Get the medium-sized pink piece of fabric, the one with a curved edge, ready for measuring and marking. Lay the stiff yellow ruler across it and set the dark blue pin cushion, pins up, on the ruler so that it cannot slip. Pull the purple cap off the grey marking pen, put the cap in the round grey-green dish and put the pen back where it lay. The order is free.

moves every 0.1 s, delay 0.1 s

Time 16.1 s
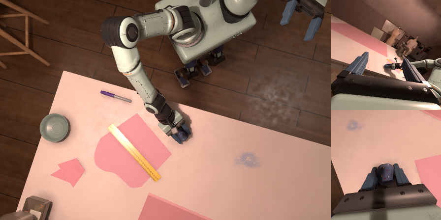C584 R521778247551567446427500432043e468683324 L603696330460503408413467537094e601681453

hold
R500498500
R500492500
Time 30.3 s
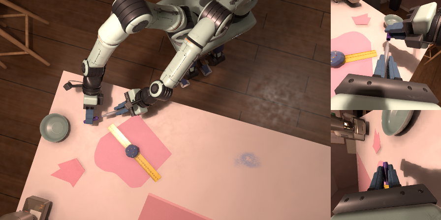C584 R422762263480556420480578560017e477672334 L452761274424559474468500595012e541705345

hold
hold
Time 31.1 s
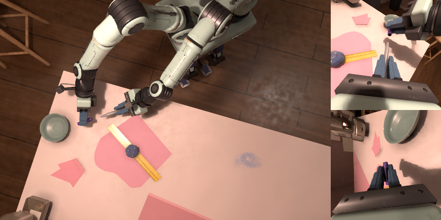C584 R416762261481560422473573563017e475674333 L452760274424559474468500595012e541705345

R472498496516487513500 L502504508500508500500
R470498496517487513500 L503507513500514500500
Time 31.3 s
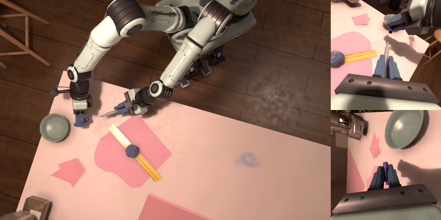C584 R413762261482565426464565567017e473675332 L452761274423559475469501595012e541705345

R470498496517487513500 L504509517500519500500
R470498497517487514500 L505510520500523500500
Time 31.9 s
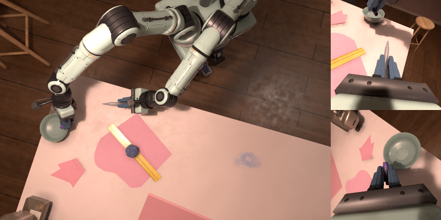C584 R399761259481579442438536570017e468681328 L454765283419559501502501600012e545709340

R469498497518487513500 L506527518500519500500
R470497497516487513500 L505530512501512500500
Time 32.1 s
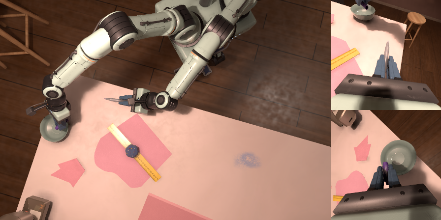C584 R394761258479583448431525568017e466683325 L455768286420559511515501599012e545713338

R473498497515488512500 L502527506
R477498497513490510500 L501521502
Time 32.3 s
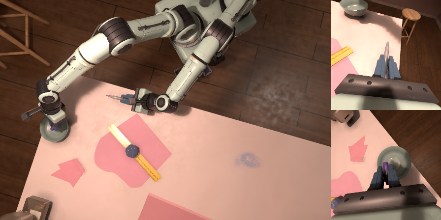C584 R389760258476586454425514565017e464687323 L455773288421559517521500598012e545718336

R483498498510493508500 L500515501500501500500
R489499499 L500509500
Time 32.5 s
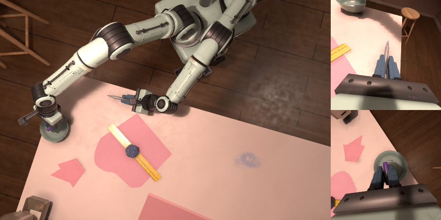C584 R386760257474588459421505561017e463690320 L456776288421559518522500597012e545720335

R495499500503498503500 L500505500
R498500500
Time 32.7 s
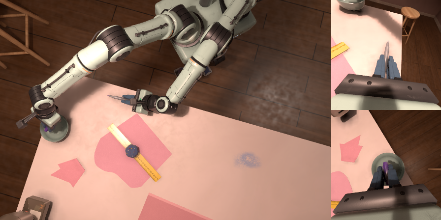C584 R384760257473588461420501560017e462692319 L456778288421559518523500597012e545722335

hold
hold
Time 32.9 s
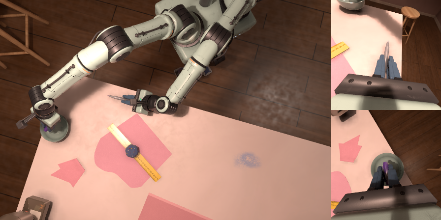C584 R384760257472588462419500559017e462692319 L456778288421559518523500597012e545722335

hold
R499509498
R497519496501499499500e491511499
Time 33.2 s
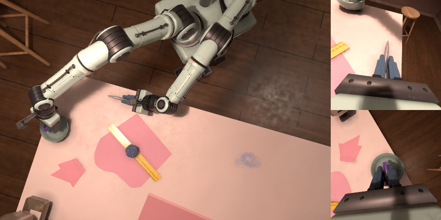C584 R384760257472588462419500559017e462692318 L456778288421559518523500597012e545722335

R496532494e488518495
R494538493501500499500e486522494
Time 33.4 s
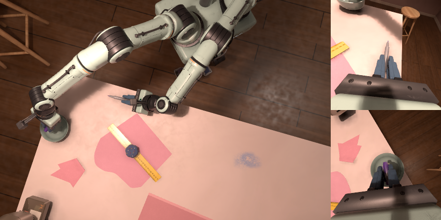C584 R383761257472588462419500559017e461693318 L456778288421559518523500597012e545722335

R495538494
R496533496
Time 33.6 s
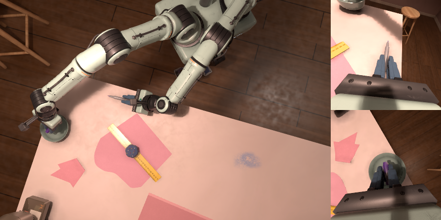C584 R383767256473589463419500559017e459696317 L456778288421559518523500597012e545722335

R498524498500500500500
R500517499
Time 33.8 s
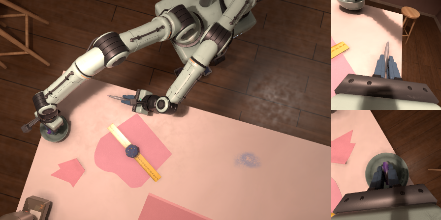C584 R382773255473589463419500559017e457700316 L455778288421559518523500597012e545722335

hold
R500505500500500500515 L500500500500500500524
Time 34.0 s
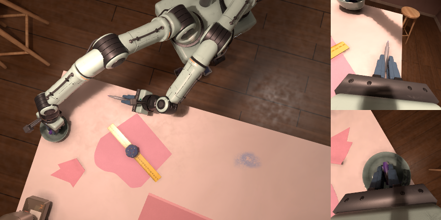C584 R382776254473589463419500559017e457701316 L456778288421559518523500597012e545722335

R500501500500500500512
hold
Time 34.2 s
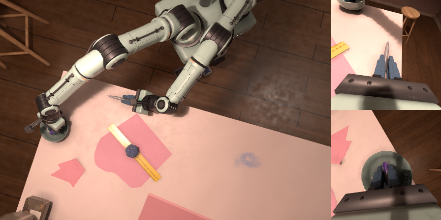C584 R382777254473589463419500559026e457701316 L456778288421559518523500597021e545722335

R500500500
hold
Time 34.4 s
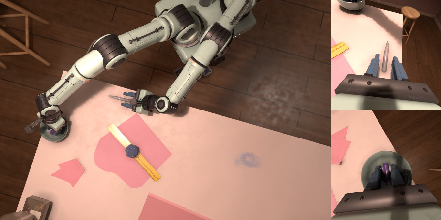C584 R382777254473589463419500559029e457701316 L456778288421559518523500597036e545722335

hold
R501489502 L504490499
R503477505 L510479498
R506460508 L518464497500498500500
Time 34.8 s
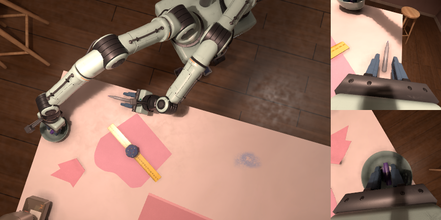C584 R382777254473589463419500559029e457701316 L456778288421559518523500597036e545722335

R510448511498500501500 L525455498500495499500
R516440513494499504500 L531452501500489497500e521434520
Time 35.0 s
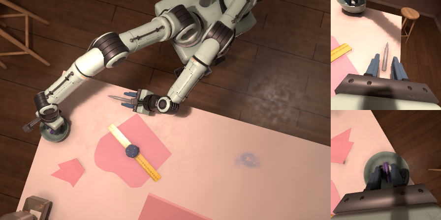C584 R382772255473589463419500559029e458698317 L458773288421559518522500597036e547718335

R522437516490499507500 L534454505500484495500
R526439517488499509500 L535460510500480494500
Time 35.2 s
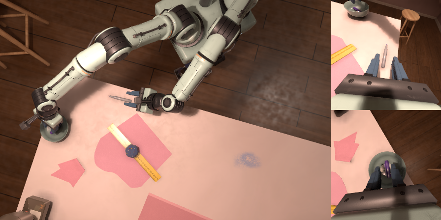C584 R384763257472588461419500559029e461692319 L462766287421560515518500598036e550708337

R527444517487499510500 L534466512500478493500
R523455513488499509500 L531472512500478493500
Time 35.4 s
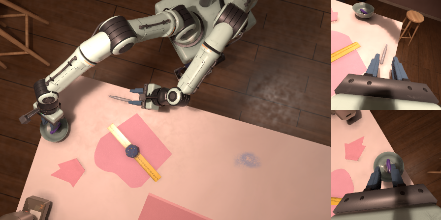C584 R388753260469584455419500558029e467683324 L467759289422562507508500600036e554697342

R518466510491499507500 L528477510500480494500
R510480506494499504500 L522482508500484495500
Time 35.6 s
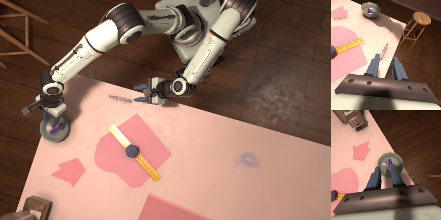C584 R392745262464579449418500558029e474676329 L472754291424565497496500600036e557687349

R505489503 L517486506500488496500
L511492504500492497500
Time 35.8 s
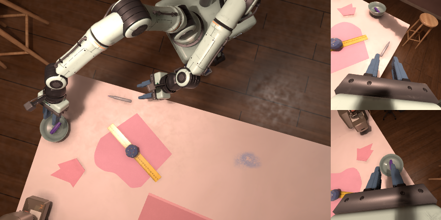C584 R394741264462575446418500557029e477673332 L476751292426567490486500599036e559681354

L506496502
hold
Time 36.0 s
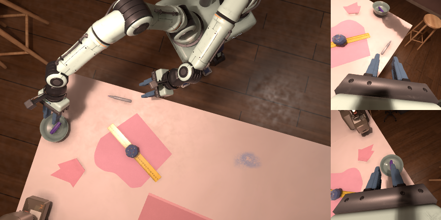C584 R395740264462574445418500557029e478673332 L479749293428568486481500598036e560678357

L500499500500500500500
hold
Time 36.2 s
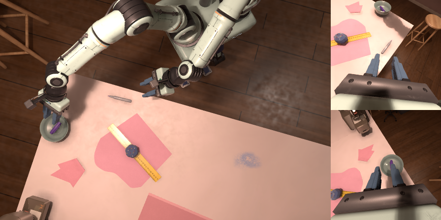C584 R395740264462575445418500557029e478672332 L479749293429568485479500598036e560678358

hold
hold
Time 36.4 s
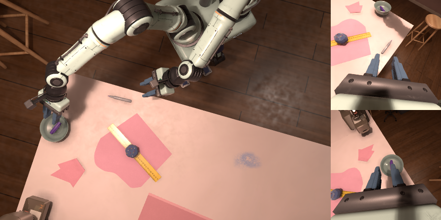C584 R395740264462575445418500557029e478672332 L479749293429568485479500598036e560678358

hold
hold
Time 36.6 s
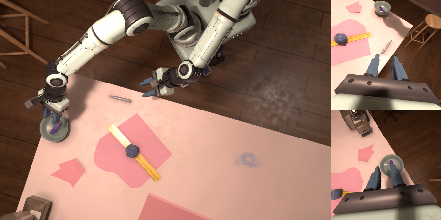C584 R395740264462575445418500557029e478673332 L479749293429568485480500598036e560678358

hold
hold
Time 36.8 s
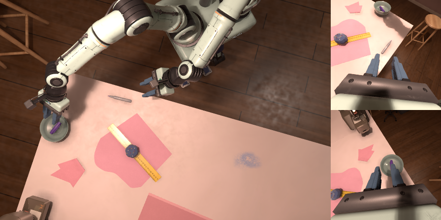C584 R395740264462575445418500557029e478673332 L479749293429568485480500598036e560678358

hold
hold
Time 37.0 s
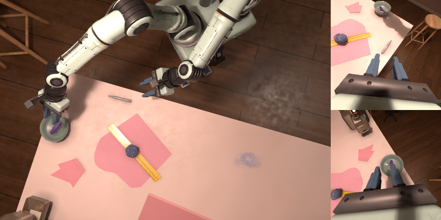C584 R395740264462575445418500557029e478673332 L479749293429568485480500598036e560678358

done
